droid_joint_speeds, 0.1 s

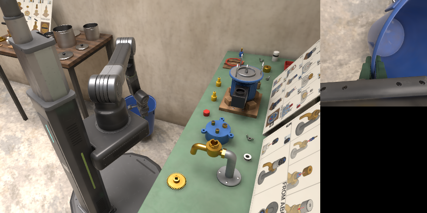R joints -38 97 63 44 9 21, 475 299 304, 10 22 -97, 41 88 24, 8. Torso joints 320. Base. Camera -384 -774 1459, 55 57 -61, 68 -73 -6

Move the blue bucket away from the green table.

[0.00, 0.00, 0.00, 0.00, 0.00, 0.00, 0.99, 0.000, 0.037, 0.011, 0.00]
